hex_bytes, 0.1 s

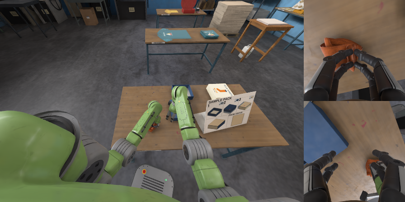R 161 689 399, 0 100 0, -54 0 -84, 90, tips 18 -53 147, 18 53 147, -18 53 147, -18 -53 147. L 21 795 366, 0 100 -1, 95 0 -32, 0, tips 19 5 147, 18 -10 147, -18 -9 147, -18 7 147. Base. Camera 840, 0 79 61, 100 0 0

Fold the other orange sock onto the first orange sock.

8008008008008008004908008008008008008008008008008008008007FB830800800800800D1B80B858814800794814800797817800867816800800800
